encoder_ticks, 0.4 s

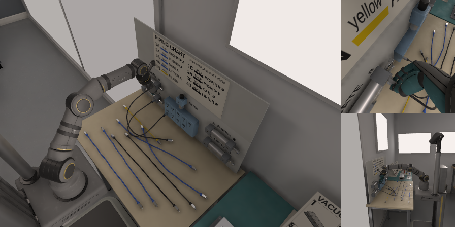R joints -32 47 -37 54 27 69 106, 638 157 194, 36 60 -71, 0 -77 -64, 7, tips 14 30 104, 18 50 105, 4 49 105. Torso joints 568. Base. Camera 106 -616 1058, 43 49 -75, 76 -65 1
1678,2587,1625,2662,2351,2832,3256,7,14,30,104,18,50,105,4,49,105,568,0,0,2048

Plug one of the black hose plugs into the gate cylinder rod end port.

1695,2610,1629,2618,2356,2848,3262,0,17,62,87,16,28,94,4,36,99,568,0,0,2048
